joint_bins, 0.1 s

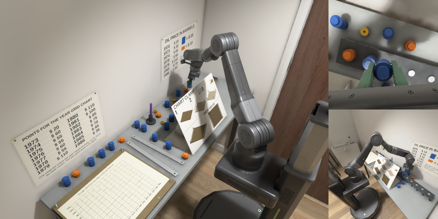R joints 30 55 59 11 59 -57, 617 -347 110, 19 8 -98, 37 -93 0, 33. Torso joints 455. Base. Camera -81 882 1011, 46 -63 -62, -80 -60 1

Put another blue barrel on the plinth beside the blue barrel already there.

132 129 130 131 122 130 53 128 128 128 128
